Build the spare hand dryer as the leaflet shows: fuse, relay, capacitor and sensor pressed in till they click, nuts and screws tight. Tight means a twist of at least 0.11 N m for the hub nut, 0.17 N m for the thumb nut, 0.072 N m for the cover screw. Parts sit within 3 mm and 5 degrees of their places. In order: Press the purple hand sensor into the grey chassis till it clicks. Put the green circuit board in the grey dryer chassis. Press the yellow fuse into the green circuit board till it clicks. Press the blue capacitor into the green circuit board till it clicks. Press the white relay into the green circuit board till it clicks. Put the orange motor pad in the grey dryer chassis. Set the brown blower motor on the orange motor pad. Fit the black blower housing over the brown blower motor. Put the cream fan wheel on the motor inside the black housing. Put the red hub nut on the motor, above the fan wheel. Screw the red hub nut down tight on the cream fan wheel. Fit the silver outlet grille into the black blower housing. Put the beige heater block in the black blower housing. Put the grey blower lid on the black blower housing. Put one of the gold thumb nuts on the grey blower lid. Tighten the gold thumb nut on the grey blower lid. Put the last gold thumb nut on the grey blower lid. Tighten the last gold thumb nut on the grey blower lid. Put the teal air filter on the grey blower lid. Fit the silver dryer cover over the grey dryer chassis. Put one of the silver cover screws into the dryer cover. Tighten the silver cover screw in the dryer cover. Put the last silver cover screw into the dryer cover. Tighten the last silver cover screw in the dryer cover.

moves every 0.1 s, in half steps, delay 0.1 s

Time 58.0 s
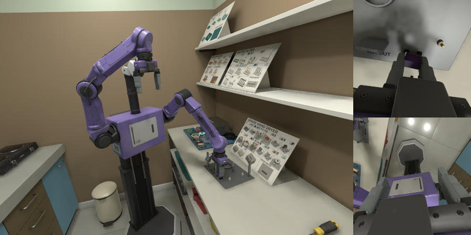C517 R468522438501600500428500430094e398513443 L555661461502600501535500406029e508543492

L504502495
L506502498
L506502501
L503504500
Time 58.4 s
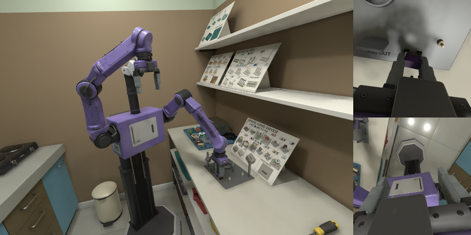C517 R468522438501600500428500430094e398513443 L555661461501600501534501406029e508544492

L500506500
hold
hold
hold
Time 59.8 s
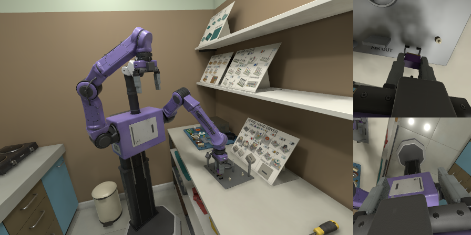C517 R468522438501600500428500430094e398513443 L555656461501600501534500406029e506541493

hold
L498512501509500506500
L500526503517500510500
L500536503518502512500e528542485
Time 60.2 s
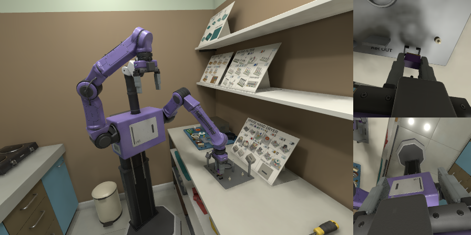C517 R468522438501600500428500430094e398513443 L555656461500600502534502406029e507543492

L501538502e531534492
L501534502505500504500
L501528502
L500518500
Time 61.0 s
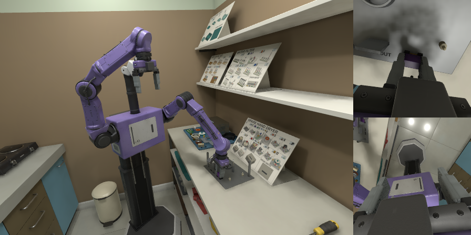C517 R467522438501600500428500430094e398513443 L555662461496600508534509406029e511547491

hold
L501510502
L501504502
L501500502
L501496502
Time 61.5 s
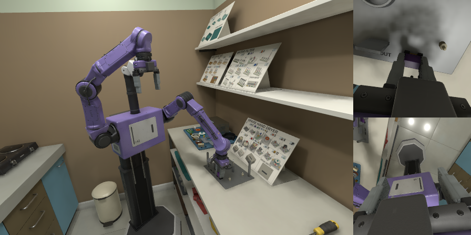C517 R468522438501600500428500430094e398513443 L555662461496600508534509406029e511547491

hold
hold
hold
L501498502504500502515
L501498502504500502513
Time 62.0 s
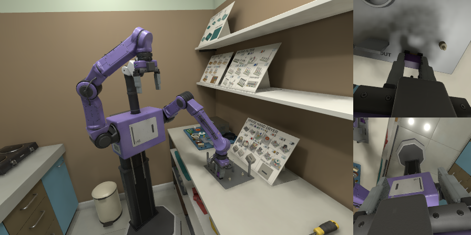C517 R468522438501600500428500430094e398513443 L555662461496600508534508406029e510547491

hold
hold
hold
hold
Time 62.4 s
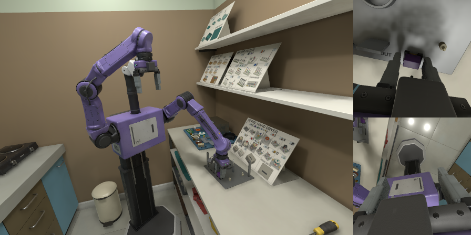C517 R468522438501600500428500430094e398513443 L555662461495599509534510406042e511547491

L500476503
L500450507500498500500
L503430528499494498500
L504426554497488500500
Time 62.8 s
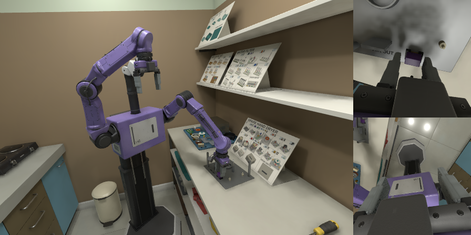C517 R468522438500600500428500430094e398513443 L555656462496599509535510407042e509543493

L508434590496480498500
L511444618496474498500
L512452637496470498500
L511456645496468498500
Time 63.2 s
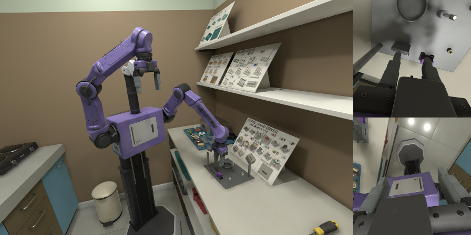C517 R468522438501600500428500430094e398513443 L557647477496600506546507411042e507532502

L509460649496466498500
L506466651496466498500
L504478652496466498500
L502490654498464497505
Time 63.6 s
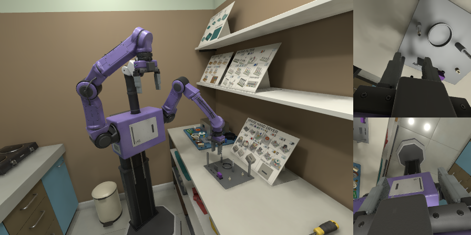C517 R468522438501600500428500430094e398513443 L558641503497600502562504422044e506524514

L498500654498464497500
L496506656498464497497
L492508656496464495500
L491510655498464494500
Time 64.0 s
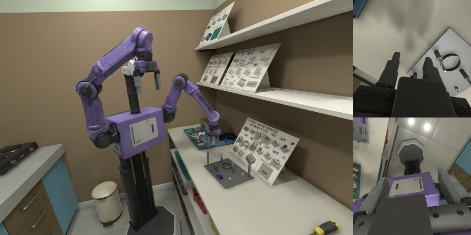C517 R468522438501600500428500430094e398513443 L558641524498600500575501433044e508520526

L488510657498464494500
L485510657499464496500
L482512656499464496500
L479512656499464496500e512502561
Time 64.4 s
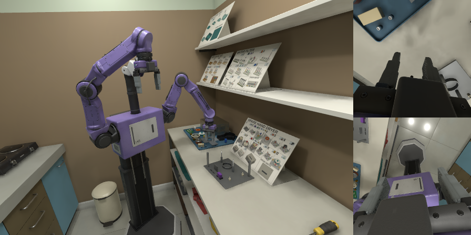C517 R468522438501600500428500430094e398513443 L556643547501600498586498449044e509518538

L478512657501464494500e516506545
L475510656501464494500e522512534
L472510656501464494500e527516530
L469508655501464494500e532520531
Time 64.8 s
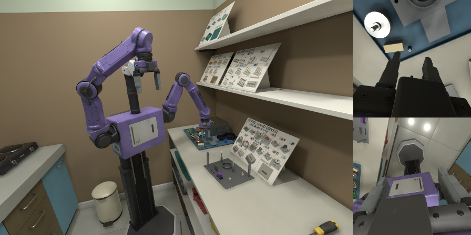C517 R468522438501600500428500430094e398513443 L552645570504600497594495466044e512520546

L468508657503464493500e539526534
L465508656503464493500e543530536
L462508656503464493500e550538538
L459508655503464493500e554546540
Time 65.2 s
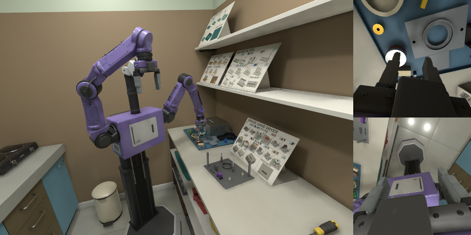C517 R468522438501600500428500430094e398513443 L547646594508600497599492485044e518524552

L456508655503466493500e559556544
L452508653503466493500e558562549
L450508652503466493500e554568557
L447508652503466493500e543568570
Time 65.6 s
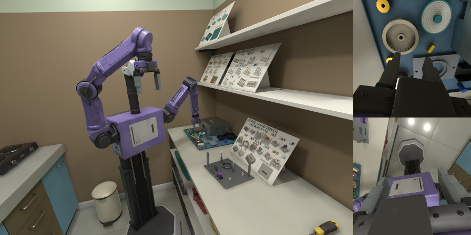C517 R468522438501600500428500430094e398513443 L540648617511599499599489503044e527533559

L443508650503464493500e533570577
L441508647504466495500e526574580
L440508639504466495500e523580577
L445508629504470495500e514578574
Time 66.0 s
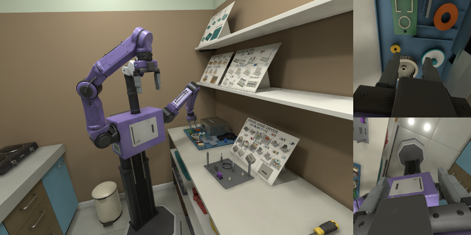C517 R468522438501600500428500430094e398513443 L531649639514599502597486521044e531544572

L454506604504476495500e511568559
L465504577502482496500e507558544
L478502545503488498500e508538524
L489500523
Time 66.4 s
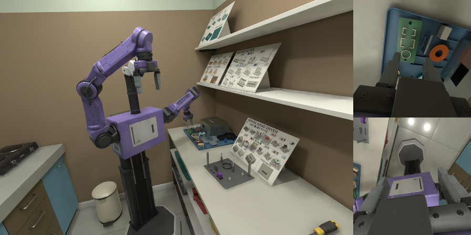C517 R468522438501600500428500430094e398513443 L525650653516599505593484532044e533554580

hold
hold
L500500500500500500500
hold
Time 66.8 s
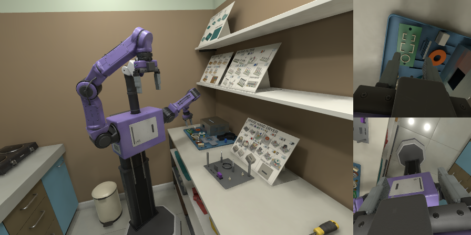C517 R468522438501600500428500430094e398513443 L525650654516599506593483533044e533555580

hold
L500522500
L499544498
L498566497
L500574497
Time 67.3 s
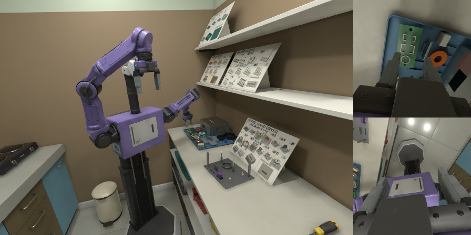C517 R468522438501600500428500430094e398513443 L524654654516599506593483533044e533557582

L500570497
L499556498
L499534498
L499518498
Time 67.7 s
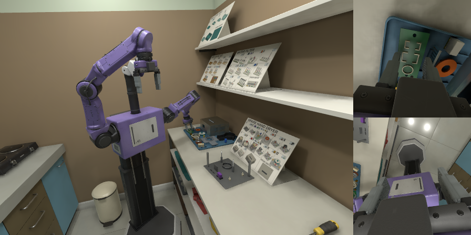C517 R468522438501600500428500430094e398513443 L524664654516599506593483533044e533561585

hold
L499502498500500500460
L500500500500500500460
L500500500500500500460
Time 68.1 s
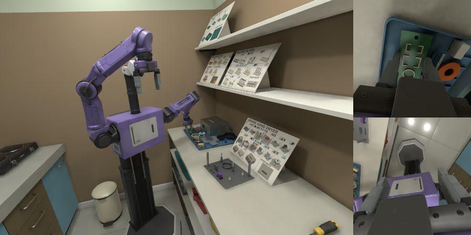C517 R468522438501600500428500430094e398513443 L524665654516599506593483533032e533562585

L500500500500500500490
L500498500500500500490
L500498500500500500490
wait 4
L499476498
L499454498
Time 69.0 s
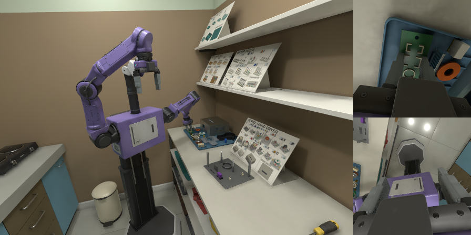C517 R468522438501600500428500430094e398513443 L524665654516599506593483533032e533561585

L500440500
L499444498
L499462498
hold
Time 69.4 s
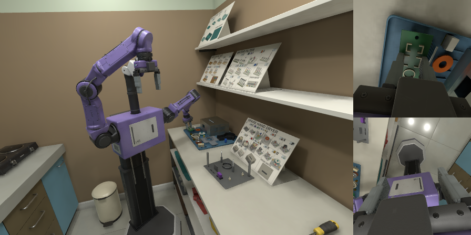C517 R468522438501600500428500430094e398513443 L524656654516599506593483533032e533557582

hold
hold
L500498500
L500498500
hold
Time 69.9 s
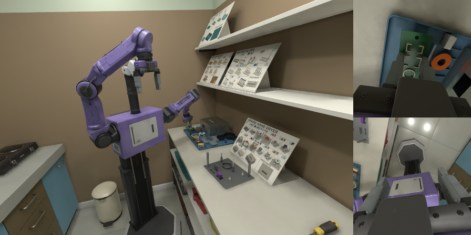C517 R468522438501600500428500430094e398513443 L524656654516599506593483533032e533557582

hold
L507496473500518500500
L515492442500538500500
L526484402500564503500
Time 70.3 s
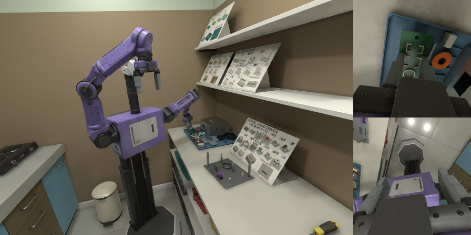C517 R468522438501600500428500430094e398513443 L525655651516599505595483527032e533555580

L534478372500584503500
L538476354499596506500e511442406
L539476346499602506500e508444395
L538478344499604506500e504448389
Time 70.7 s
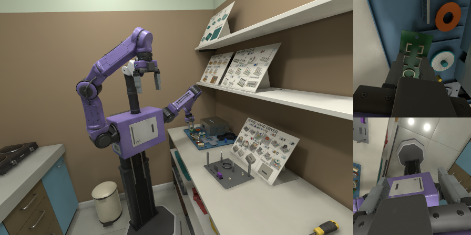C517 R468522438501600500428500430094e398513443 L531652631515599498597485482032e535546567

L538478344501606504500e496450385
L537478343501606504500e488452381
L537476343501606504500e480456376
L537478343501604504500e471462375
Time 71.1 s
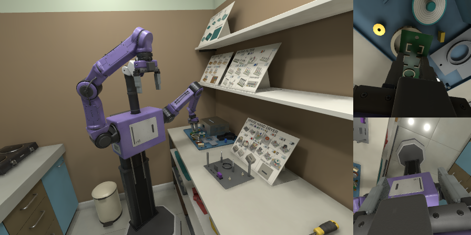C517 R468522438501600500428500430094e398513443 L538648605509599492568488428032e534538549

L538480344501604504500e464466375
L536482345502606503500e455472377
L536484345501606502500e448476380
L538484347501606502500
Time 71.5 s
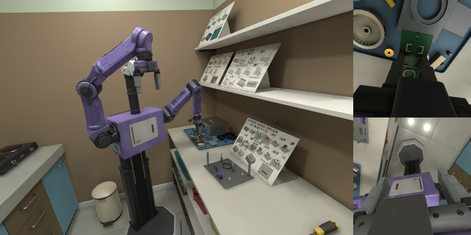C517 R468522438500600500428500430094e398513443 L543646584503599490527490404032e528533530

L538486347501606502500
L538486347503606500500e430488400
L539486346503606500500e426494408
L540486348502606499500e425498413
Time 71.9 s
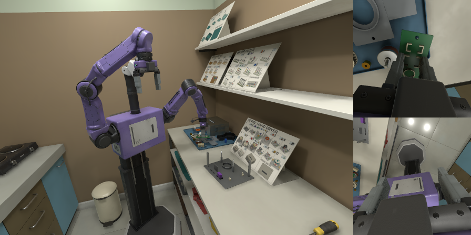C517 R468522438500600500428500430094e398513443 L549644561497600492472492404032e517531513

L540486348502604499500e426502425
L540484348500604497500e432502436
L540486348500604497500e438496456
L542486346500606497500e452484485
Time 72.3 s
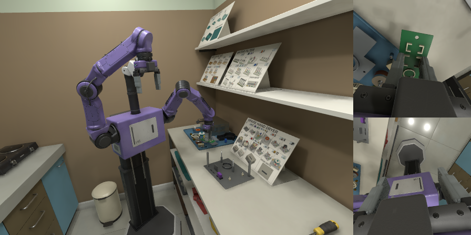C517 R468522438500600500428500430094e398513443 L555642538495600496426493433032e506532502

L542486346500606497500e466480505
L544484345500606497500e482478516
L545484347499606496500
L545484347499604496500
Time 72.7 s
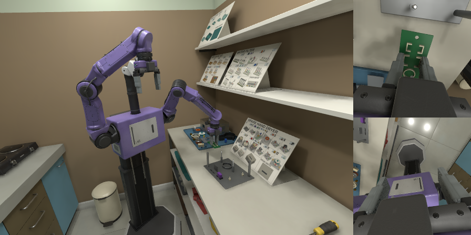C517 R468522438501600500428500430094e398513443 L561640515494600500402495484032e502529503

L544484345496604495500
L544484345496604495500e519512496
L544484345498604497500
L545486347496604495500
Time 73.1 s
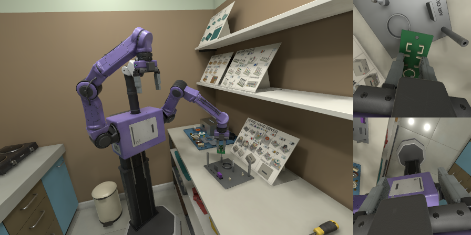C517 R468522438501600500428500430094e398513443 L569637488497600502411497545032e504531502

L543486348496604495500
L541490355495598496500
L536498365496590498500
L530520392496574498500e538556475
